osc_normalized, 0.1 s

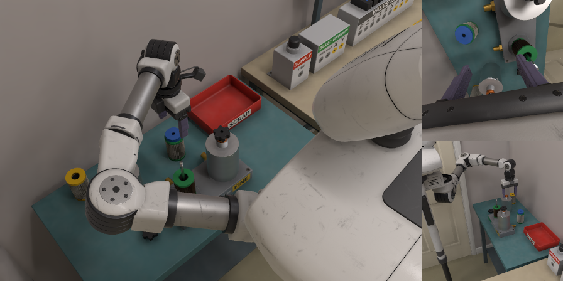R 682 -36 242, 1 0 -100, -100 8 -1, 78. Base. Camera 63 400 1091, 46 -42 -78, -71 -70 -4

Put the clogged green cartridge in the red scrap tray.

[-0.116, 0.074, -0.008, 0.000, 0.000, 0.000, -0.42, 0.000, 0.000, 0.000]
